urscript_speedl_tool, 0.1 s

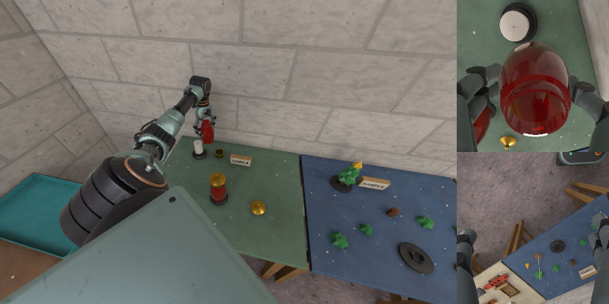R 525 242 -226, 0 100 0, -68 0 74, 126, tips 0 -75 146, 12 74 147, -12 74 147. L -114 543 673, 1 100 0, 66 -1 75, 69, tips 0 45 146, 12 -41 147, -12 -40 146. Base. Head 47 47. Camera 740, 0 73 69, 100 0 0

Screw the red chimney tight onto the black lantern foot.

speedl(in_tool([0.000, 0.000, 0.000, 0.00, 0.00, 0.00]), a=5) # right
rq_move(0) # right
set_thumb([0.000, 0.000, 0.000]) # right
set_index([0.000, 0.000, 0.000]) # right
set_middle([0.000, 0.000, 0.000]) # right
speedl(in_tool([0.116, -0.080, 0.019, 0.00, 0.05, -0.15]), a=5) # left
rq_move(146) # left
set_thumb([0.000, 0.000, 0.000]) # left
set_index([0.000, 0.000, 0.000]) # left
set_middle([0.000, 0.000, 0.000]) # left
set_base([0.000, 0.000, 0.00])
set_head([0.00, 0.00])
